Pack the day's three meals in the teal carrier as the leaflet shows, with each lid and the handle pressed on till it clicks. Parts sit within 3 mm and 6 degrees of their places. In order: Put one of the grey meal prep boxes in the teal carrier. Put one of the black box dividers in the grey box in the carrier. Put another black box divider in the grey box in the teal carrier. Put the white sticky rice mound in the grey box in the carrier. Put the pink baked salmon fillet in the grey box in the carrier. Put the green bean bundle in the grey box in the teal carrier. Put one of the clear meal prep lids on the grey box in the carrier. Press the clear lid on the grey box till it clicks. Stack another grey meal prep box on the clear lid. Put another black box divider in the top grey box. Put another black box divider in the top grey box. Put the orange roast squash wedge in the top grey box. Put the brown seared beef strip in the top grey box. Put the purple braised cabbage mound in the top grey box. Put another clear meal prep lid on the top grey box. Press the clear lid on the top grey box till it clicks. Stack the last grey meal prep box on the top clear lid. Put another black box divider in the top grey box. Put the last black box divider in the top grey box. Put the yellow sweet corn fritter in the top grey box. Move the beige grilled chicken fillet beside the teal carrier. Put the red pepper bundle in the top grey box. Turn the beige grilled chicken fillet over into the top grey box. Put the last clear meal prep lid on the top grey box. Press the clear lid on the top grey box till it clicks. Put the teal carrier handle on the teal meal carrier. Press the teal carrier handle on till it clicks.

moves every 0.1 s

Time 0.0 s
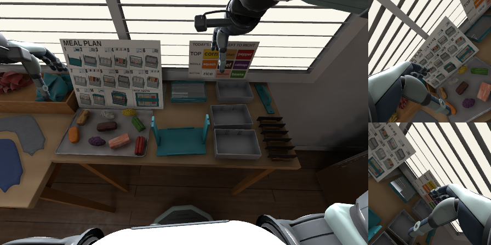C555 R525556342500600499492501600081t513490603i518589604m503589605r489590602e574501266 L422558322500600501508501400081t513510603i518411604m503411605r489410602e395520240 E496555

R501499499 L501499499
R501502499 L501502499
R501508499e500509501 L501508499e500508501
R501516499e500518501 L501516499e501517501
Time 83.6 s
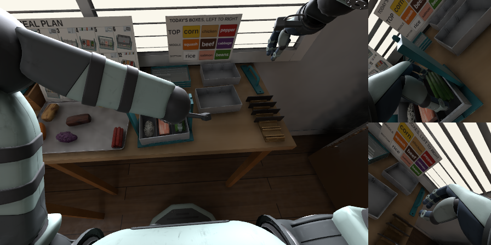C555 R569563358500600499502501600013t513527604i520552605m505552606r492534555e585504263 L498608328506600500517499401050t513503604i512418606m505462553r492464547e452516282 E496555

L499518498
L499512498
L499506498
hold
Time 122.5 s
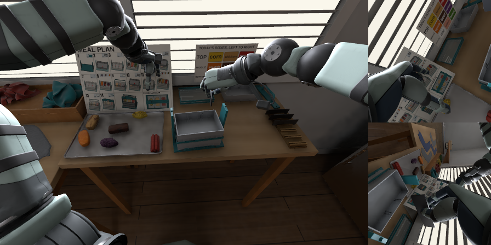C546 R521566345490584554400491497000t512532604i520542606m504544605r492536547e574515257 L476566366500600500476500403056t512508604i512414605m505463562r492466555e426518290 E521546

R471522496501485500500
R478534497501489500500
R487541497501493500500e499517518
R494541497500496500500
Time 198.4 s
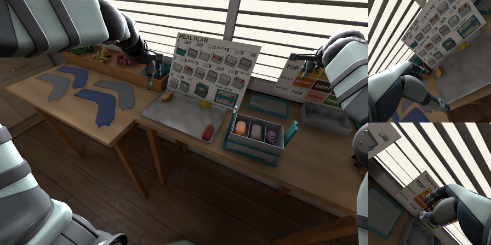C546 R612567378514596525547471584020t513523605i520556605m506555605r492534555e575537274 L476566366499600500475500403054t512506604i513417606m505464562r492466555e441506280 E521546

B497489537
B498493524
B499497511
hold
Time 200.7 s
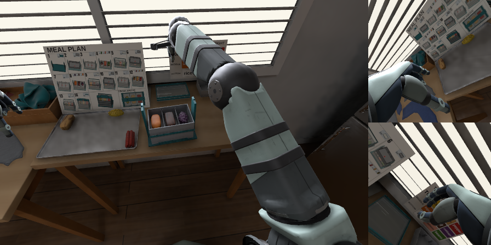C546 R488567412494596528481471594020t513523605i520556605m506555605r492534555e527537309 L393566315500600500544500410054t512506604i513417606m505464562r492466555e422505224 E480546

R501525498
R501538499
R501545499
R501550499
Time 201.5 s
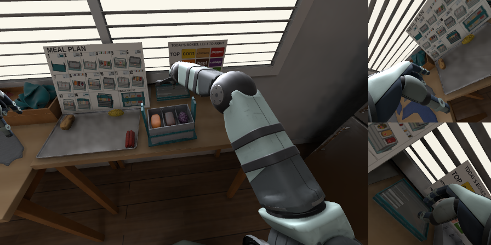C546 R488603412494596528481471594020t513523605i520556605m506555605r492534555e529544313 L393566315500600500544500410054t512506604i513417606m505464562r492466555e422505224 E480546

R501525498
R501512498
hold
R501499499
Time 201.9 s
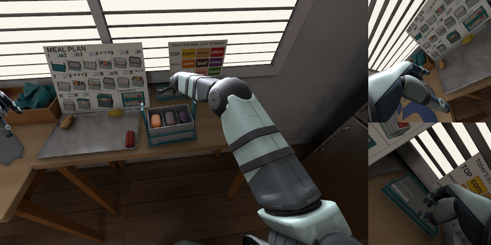C546 R488610411494596529482470594020t513523605i520556605m506555605r492534555e528547314 L393566315500600500544500410054t512506604i513417606m505464562r492466555e422505224 E480546

hold
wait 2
R500499499
hold
R501499499
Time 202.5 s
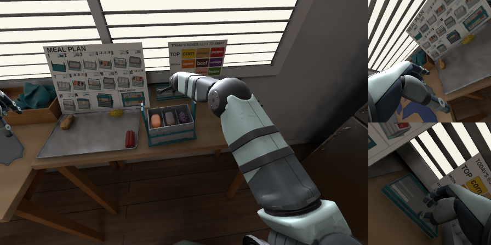C546 R488610412494596529481470594020t513523605i520556605m506555605r492534555e528548314 L393566315500600500544500410054t512506604i513417606m505464562r492466555e422505224 E480546

hold
R501499499
hold
R501504499
R500512498
R500518498
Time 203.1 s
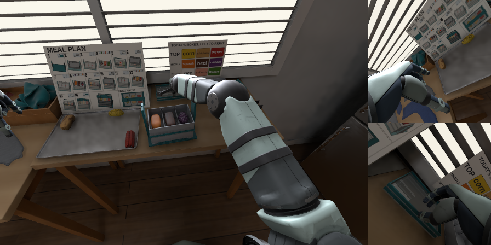C546 R488614412494596529481471594020t513523605i520556605m506555605r492534555e528549315 L393566315500600500544500410054t512506604i513417606m505464562r492466555e422505224 E480546

R500518499
R501513499t500505500i500496500m500496500
R501507499t500507500i500494500m500495500
Rm500495500
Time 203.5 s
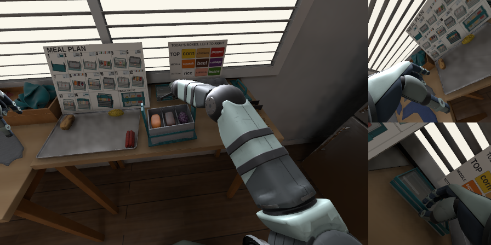C546 R488619412494595529482470594012t513527605i520552606m506552606r492534555e527553316 L393566315500600500544500410054t512506604i513417606m505464562r492466555e422505224 E480546

Rt500506500i499494500m500495500
R501501498t500506500i499494500m500494500
Rt500501499i500494499m500493499
Ri500494500m499492499
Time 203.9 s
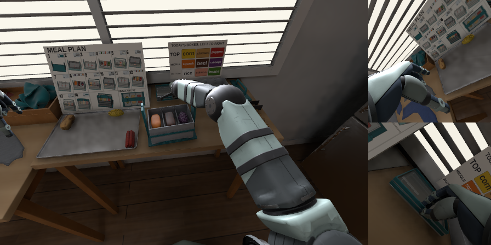C546 R488618412494595529482470594006t513529605i520545605m506551607r492534555e527553316 L393566315500600500544500410054t512506604i513417606m505464562r492466555e422506225 E480546

Rm499491498
Rt500503499i500499500m499495498
Rt501509498i499498499m499494497r500500499
Rt501514496i499496498m499492496r500500497
Rt502517494i498494497m499491495
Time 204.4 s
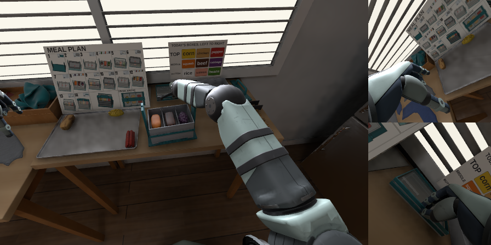C546 R488618412494595529481470594002t513531604i520543605m505548606r492534554e527553316 L393566315500600500544500410054t512506604i513417606m505464562r492466555e422506225 E480546

hold
R501497499i498492496m500496499r500500498
R502487499i498491496m500497499r500500498
R502471497t501514495r500500498
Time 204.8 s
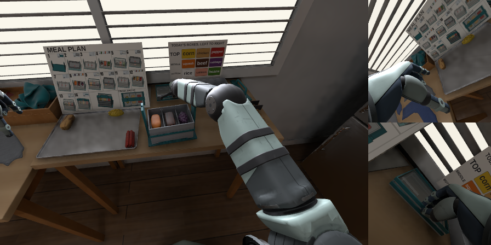C546 R488617411494596529481471594000t513532604i520543605m505544605r492534552e528551315 L393566315500600499544500410054t512506604i513417606m505464562r492466555e422505224 E480546

R501457493
R502455482501500500500r500500498
R503460467502499500500
R503468457503499500500t503512495m500492496r500501498
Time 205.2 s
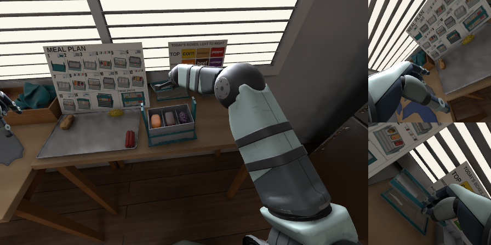C546 R488600404494595530481469593000t511534604i520543605m505547606r492534549e531535309 L393566315500600500544500410054t512506604i513417606m505464562r492466555e423505224 E480546

R503472453503499500500
R503474452502499501500
R503474451502500501500m500493496r500501499
R503475451503500500500e513470470
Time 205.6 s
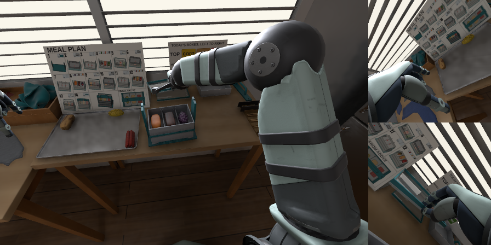C546 R489588385492594534481465592000t512533603i520543605m505546606r492535548e537517296 L393566315500600499544500410054t512506604i513417606m505464562r492466555e422505224 E480546

R503475451503499500500e513473469
R503475452503499501500
R503475453503499501500
R502475452502499500500
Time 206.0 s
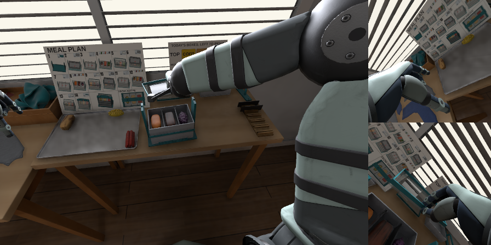C546 R491578365491592538480461590000t512533603i520543605m506547605r492535548e543506281 L393566315500600499544500410054t512506604i513417606m505464562r492466555e422506225 E480546

R503475452502500500500e514485465
R503484454503500500500e518491479
R503501459e515497494
R502514471501500501500e506502507
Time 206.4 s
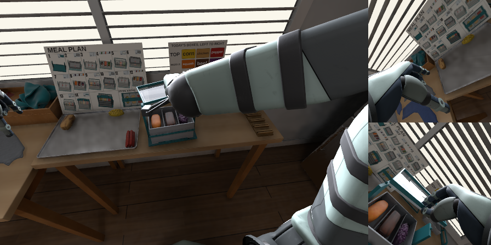C545 R492572346491591541479458588000t512533603i520543605m506547605r492535548e550501272 L392566315500600500544500410054t512506604i513417606m505464562r492466555e422506225 E480546

R501522486501500501500e499506518
R500519496t504512496i497491496m499493497r500501499e496507519
hold
hold
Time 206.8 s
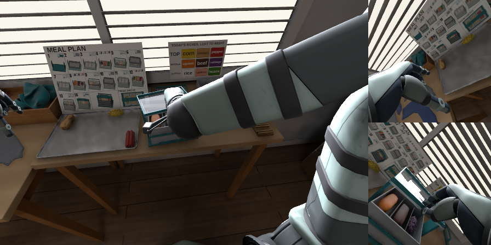C546 R492579342490590542479457588000t512533604i520543605m506547606r492536547e549503277 L392566315500600499544500410054t512506604i513417606m505464562r492466555e422506225 E480546

hold
hold
R501489500e509501503
R499480503501500500500e515503508
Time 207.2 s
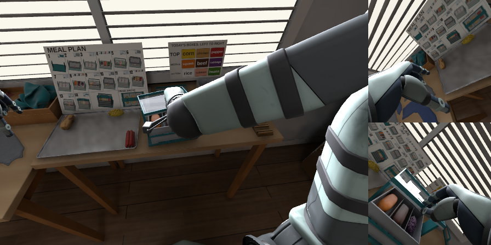C546 R492577342490590542479457588000t512533604i520543605m506546606r492536547e551503277 L392566315500600500544500410054t512506604i513417606m505464562r492466555e422506225 E480546

R492481516504499500500e508509521
R485488529506499499500e494512526
R484495532506499499500
R487499524505499500500
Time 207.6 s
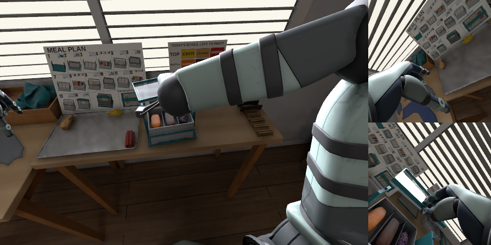C546 R486572352490588547478452585000t512533604i520543605m506546606r492536547e550507285 L392566315500600500544500410054t512506604i513417606m505464562r492466555e422506225 E480546

R494499512
R500498502502500500500
hold
hold
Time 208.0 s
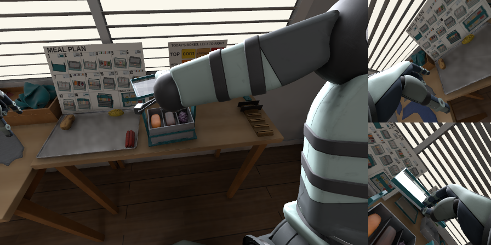C546 R485571356490586550477449583000t512533604i520543605m506546606r492536547e548508287 L393566315500600500544500410054t512506604i513417606m505464562r492466555e422506225 E480546

B500501499
R500500500 B496509490
B491523474
B486537458
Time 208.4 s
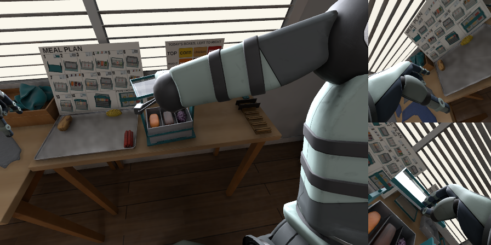C546 R484572355490586549478450583000t512533604i520543605m506546606r492536547e546508285 L392566315499600499544499410054t512506604i513417606m505464562r492466555e421505223 E480546

B483546449
R496498495501500500500 B483547447
B485541454
B490528467
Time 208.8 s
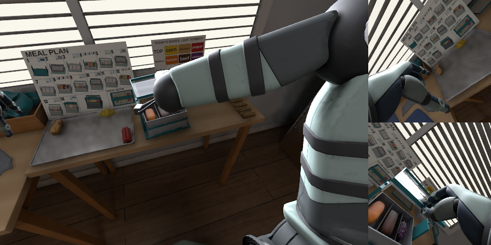C545 R485571356490586551477449583000t512533604i520543605m506546606r492536547e549508288 L393566316500600500544500410054t512506604i513417606m505464562r492466555e423506227 E480546

B496512485
hold
hold
hold
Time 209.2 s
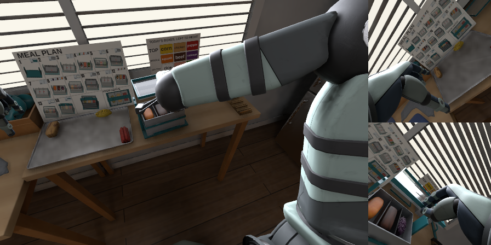C546 R485572356490586550478449583000t512533604i520543605m506546606r492536547e548508287 L393566316499600499544500410054t512506604i513417606m505464562r492466555e422505225 E480546

Rt505513496
hold
hold
hold
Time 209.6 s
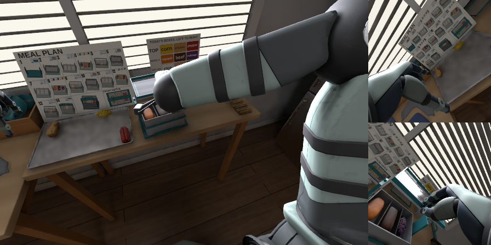C545 R484571356490586550478449583000t513533604i520543605m506546606r492536547e548508287 L393566315500600500544500410054t512506604i513417606m505464562r492466555e423506225 E480546

hold
hold
R500504499
R498510500
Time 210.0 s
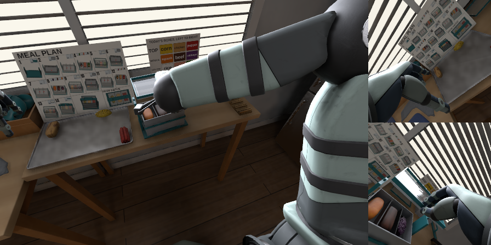C546 R484572356490586550478449583000t513533604i520543605m506546606r492536547e547508287 L392566315500600500544500410054t512506604i513417606m505464562r492466555e422506225 E480546

R499512501
R500510500
R501505499
hold
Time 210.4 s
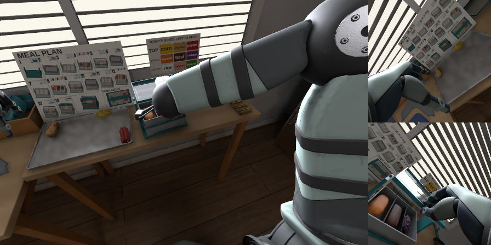C546 R484577356490586550478449583000t513533604i520543605m506546606r492536547e545510289 L393566315500600499544500410054t512506604i513417606m505464562r492466555e422506225 E480546

hold
R502507499499499500500
R502517500498498499500
R502528500499498499500
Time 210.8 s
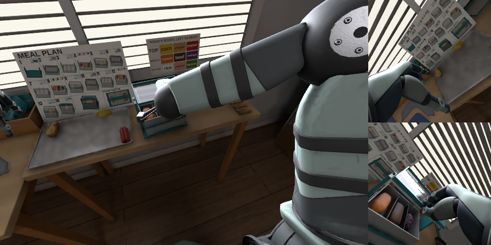C546 R484580356490587549476451584000t513533604i520543605m506546606r492536547e545511291 L392566315500600500544500410054t512506604i513417606m505464562r492466555e422506225 E480546

R501534500502499500500
R501529499505500501500
R501520499508500501500
R501511499509500501500
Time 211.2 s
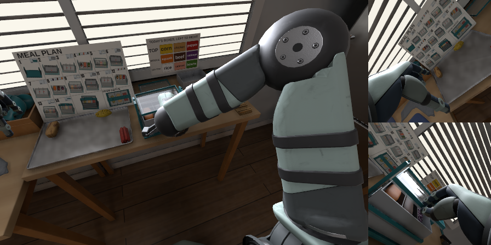C546 R484592356489584554476445580000t513533604i520543605m506546606r492536547e537516295 L393566315500600499544500410054t512506604i513417606m505464562r492466555e422506225 E480546

R502507499507500500500
R501503499504500500500
R501500499
hold
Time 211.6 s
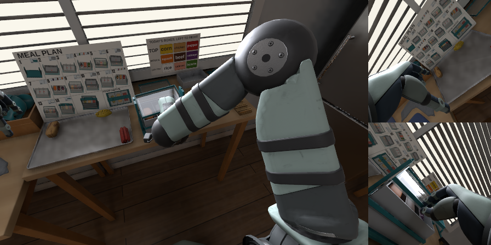C546 R484594356489580559476440576000t513533604i520543605m506546606r492536547e532518295 L393566315500600500544500410054t512506604i513417606m505464562r492466555e422506225 E480546

hold
R501500499498501499500
R501501499497501498500
R501504499498500499500
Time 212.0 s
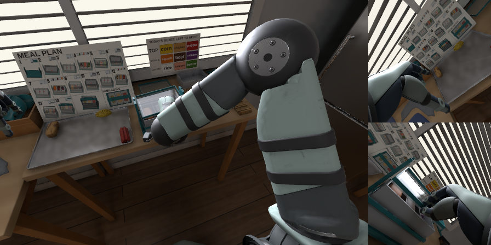C546 R484595356491582557475443578000t513533604i520543605m506546606r492536547e532517295 L393566315500600500544500410054t512506604i513417606m505464562r492466555e422506225 E480546

R501506499499500500500
R500504498
R498501498
R499501498499500502500t503513495m499495498
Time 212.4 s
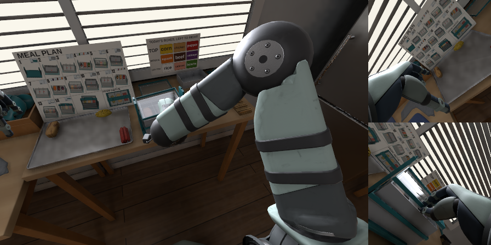C546 R484597356491582556475443579000t513533604i520543605m506546606r492536547e531518296 L393566315500600500544500410054t512506604i513417606m505464562r492466555e422506225 E480546

R501502499498499504500
R503502497
R504500496
R503499496
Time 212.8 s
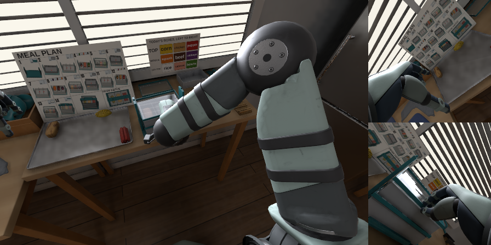C546 R484598355488583554477444580000t513534604i520544605m505547606r492536547e533518296 L392566315500600499544500410054t512506604i513417606m505464562r492466555e422506225 E480546

R502499498500500500500
R501499499496500498500
R501498501492500496500
R501497502490500496500
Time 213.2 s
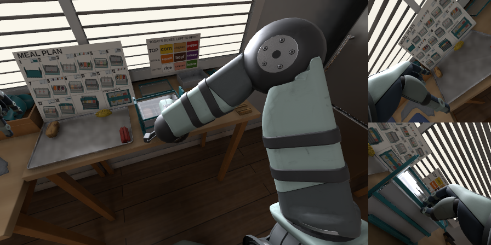C546 R485598355491586550475450583000t513534604i520544605m505547606r492536547e536517296 L393566315500600500544500410054t512506604i513417606m505464562r492466555e423506225 E480546

R500497502490500496500
R500498501493500497500
hold
R501499499
